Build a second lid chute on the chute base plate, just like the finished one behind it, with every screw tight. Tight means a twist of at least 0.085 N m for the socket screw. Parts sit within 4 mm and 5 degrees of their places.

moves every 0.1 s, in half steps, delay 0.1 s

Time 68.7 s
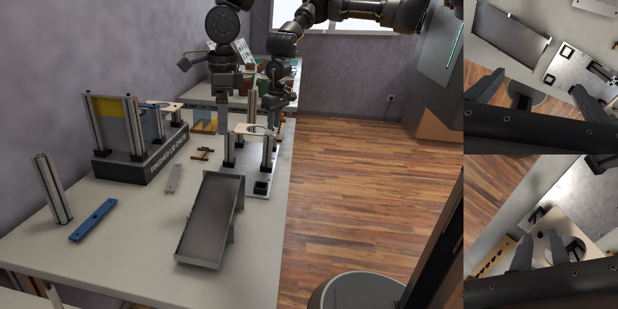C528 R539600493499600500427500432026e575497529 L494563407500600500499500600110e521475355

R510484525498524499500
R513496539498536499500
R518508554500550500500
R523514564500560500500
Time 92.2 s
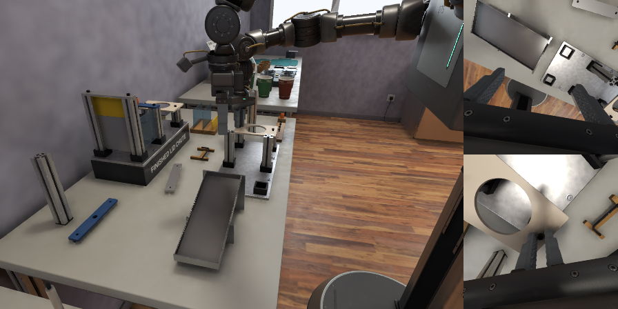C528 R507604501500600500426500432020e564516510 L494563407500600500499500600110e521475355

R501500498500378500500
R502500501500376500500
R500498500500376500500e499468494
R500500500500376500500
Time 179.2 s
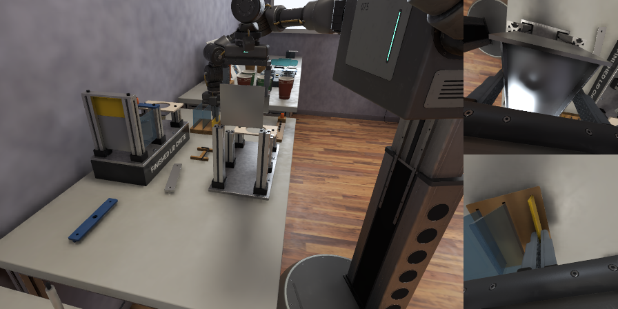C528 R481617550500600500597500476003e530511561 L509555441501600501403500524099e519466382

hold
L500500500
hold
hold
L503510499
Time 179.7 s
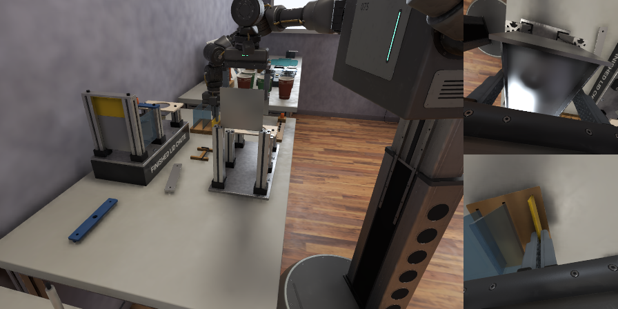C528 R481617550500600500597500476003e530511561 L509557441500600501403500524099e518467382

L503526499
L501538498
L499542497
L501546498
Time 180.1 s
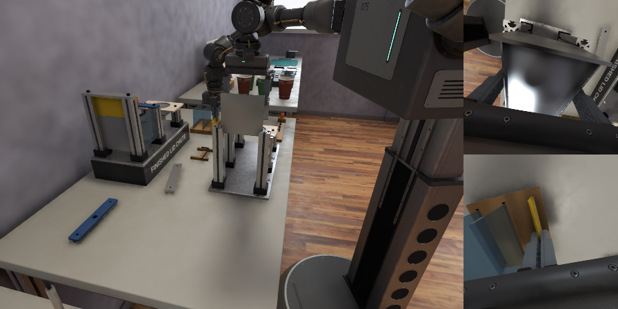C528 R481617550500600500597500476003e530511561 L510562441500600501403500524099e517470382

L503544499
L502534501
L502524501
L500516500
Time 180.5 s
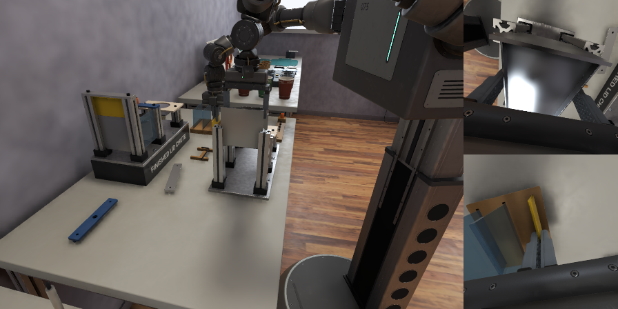C528 R481617550500600500597500476003e530511561 L510571440501600501403500524099e515477383

L501512498
L501506498
hold
hold
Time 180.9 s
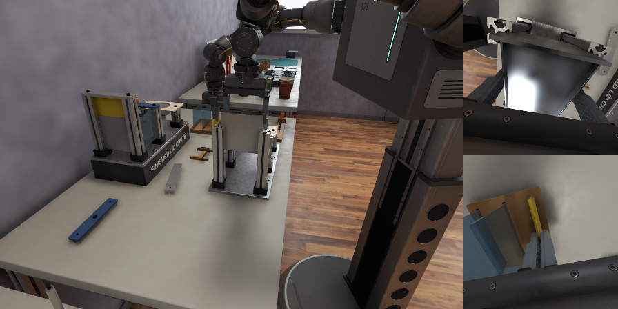C528 R481617550500600500597500476003e530511561 L510574440501600501403500524099e514480384

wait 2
L503512499e499506502
L503528499e497518508
L503542499e495530508
L500548500e495532508
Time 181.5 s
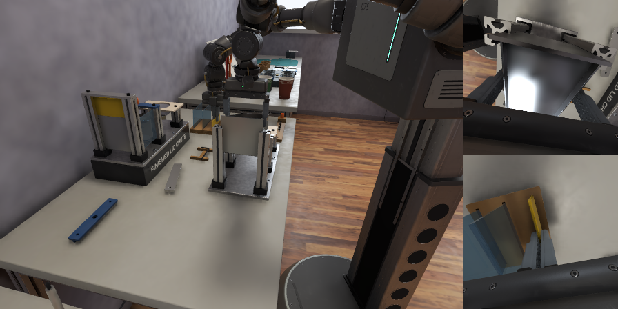C528 R481617550500600500597500476003e530511561 L510577441500600501403500524099e514481384

L500552500
L501552498
L501552498
L501550498
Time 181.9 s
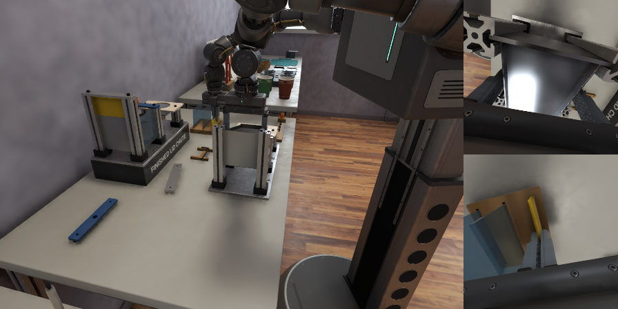C528 R481617550500600500597500476003e530511561 L510588441501600501403500524099e513489386

L500542500
L501532498
L503522499
L503514499
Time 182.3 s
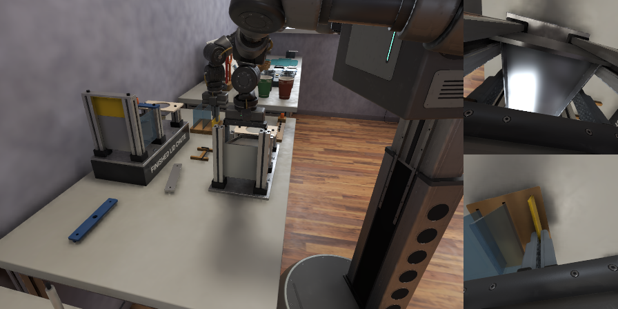C528 R481617550500600500597500476003e530511561 L510598440501600501403500524099e512496387

L502506501
L500500500
hold
hold
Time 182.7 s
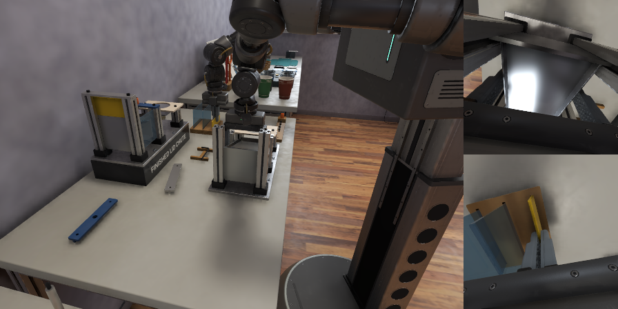C528 R481617550500600500597500476003e530511561 L510601440500600501403500524099e512498388

L500498500500500500511
hold
L503498499
hold
R500488500 L501490498
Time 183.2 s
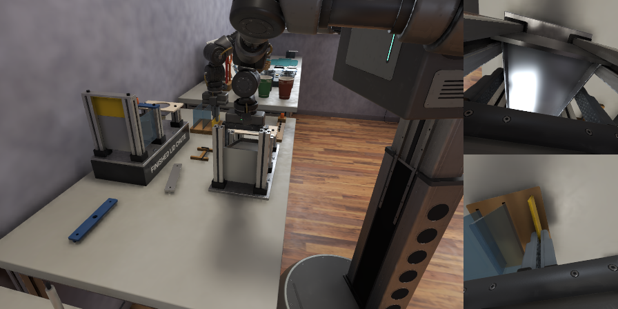C528 R481617550500600500597500476003e530511561 L510600440500600501403500524110e512498388

R500470500 L500472500
R503452492500498500500 L500446500
R506442480500492500500 L499422497e505438489
R510442459500484500500 L498404492e507424481
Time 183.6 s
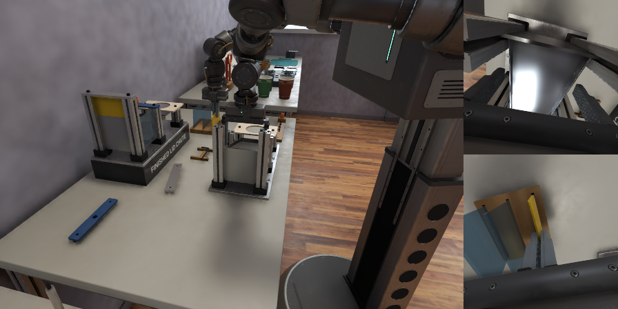C528 R481610549500600500597500477003e531508563 L510593441500600501403500524110e512494387

R514450433500476500500 L496396483e510420473
R518458412500468500500 L494406465
R520460401500464500500 L488422440
R519460399500464500500e472474473 L482444417
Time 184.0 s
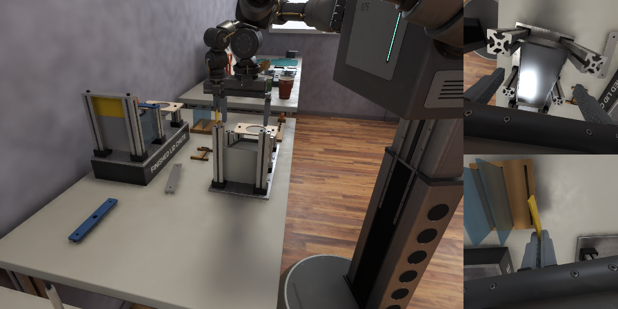C528 R484600535499600500600501496003e531502563 L509573436500600501403500524110e514479381

R520460397501464498500e465472466 L478468403
R520460397499462497500e463472462 L477486395
R522460398498462499500e464474460 L478494393
R522458398498462499500 L477492395
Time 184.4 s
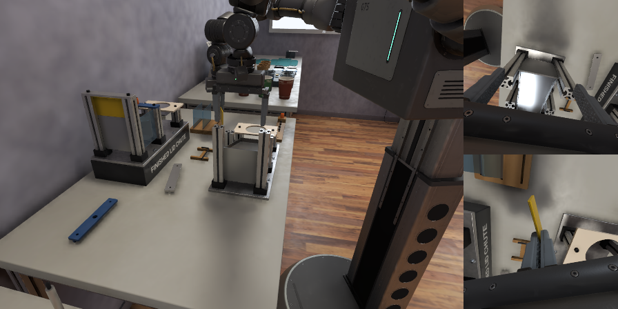C528 R488592514500600500597500522003e525497557 L504567416500600501403500524110e514472362

R523460401500464500500 L478494396
R521460400500464500500 L478494393
R519460399500464500500 L478494393497500501500e524488418
R520460397499462497500e457466423 L478492393
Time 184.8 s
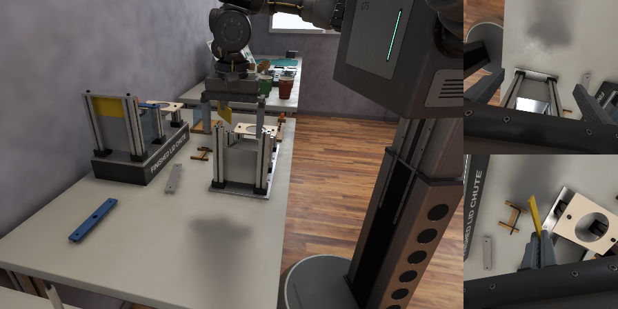C528 R493583493499600500588501547003e517492546 L499565394500600501403500524110e516471342

R522460398499462497500e461450416 L478492396
R522460398500464500500e466442412 L479492399
R522460398500464500500e471448411 L478494403
R521460400500464500500e477460410 L484496421
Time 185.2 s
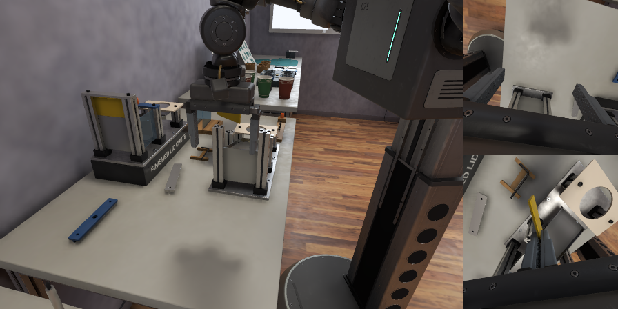C528 R497575472500600500573500569003e508482529 L495564373500600500403500524110e522469325

R521460400500462500500e481464410 L489496443
R520460401498462499500e487466409 L492496469
R521460400498462499500 L496498488
R522462402498464499500
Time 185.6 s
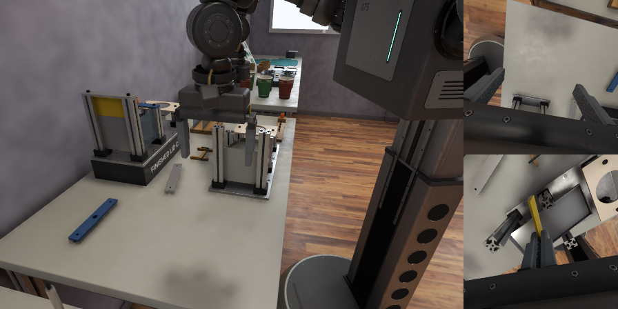C528 R501567451500600500551500586003e504474509 L492563362500600500403500524110e526469317

R522468402500466500500
R519476410500468500500
R516488427500474500500
R509498452498482499500
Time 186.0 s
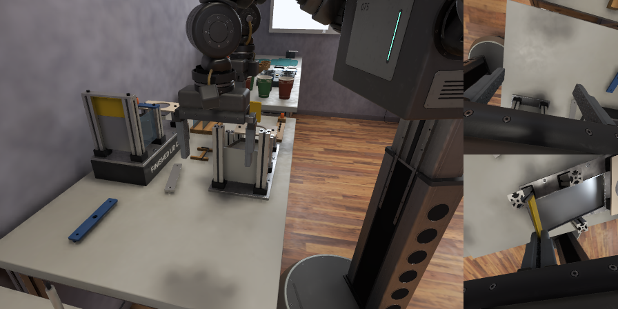C528 R506561432500600501529499596003e504469490 L492563362500600500403500524110e526469317

R504510474498490499500
R501512491
R501508498499498502500
hold
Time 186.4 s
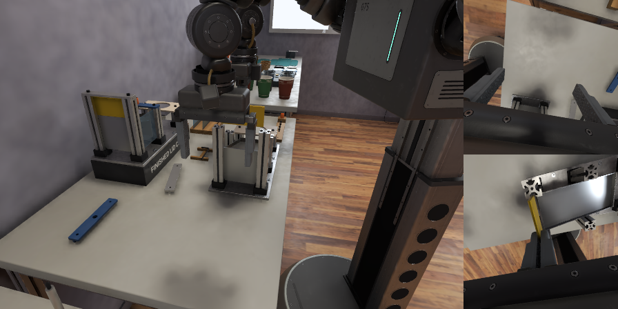C528 R506562427501600500523500597003e503470484 L492563362500600500403500524110e526469317

hold
R500498500
hold
hold
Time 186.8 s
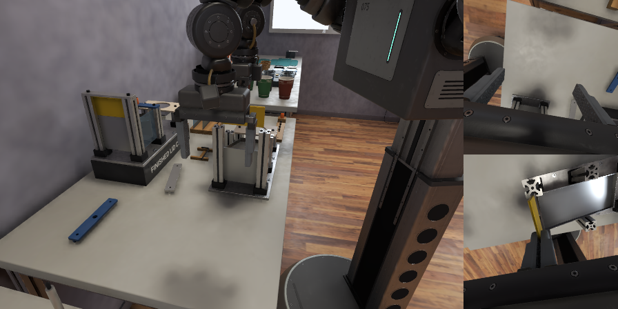C528 R507562426500600500522500597003e503470484 L492563362500600500403500524110e526469317

R499498502
R499498502
hold
hold
R500508500500502500500
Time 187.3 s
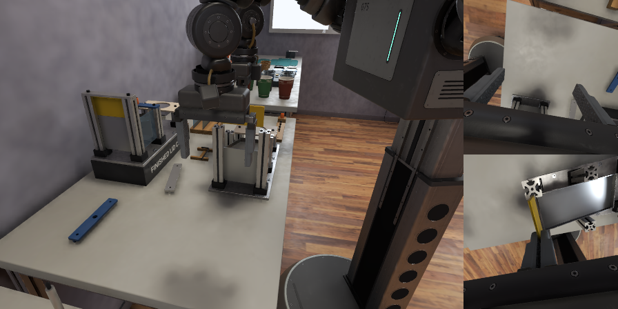C528 R506562427500600500523500597003e503470484 L492563362500600500403500524110e526469317

R499516502
R499518502
R500516500
hold
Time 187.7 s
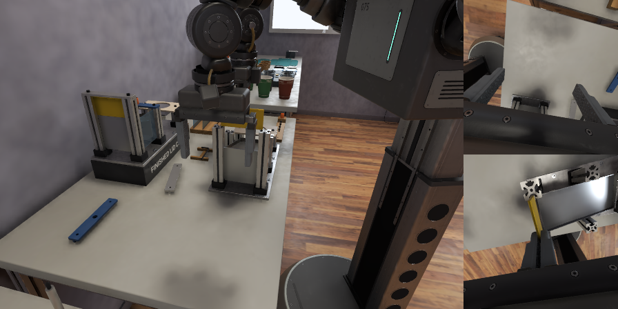C528 R506565427500600500523500597003e503472484 L492563362500600500403500524110e526469317

hold
hold
R500500500
Re502494497
hold
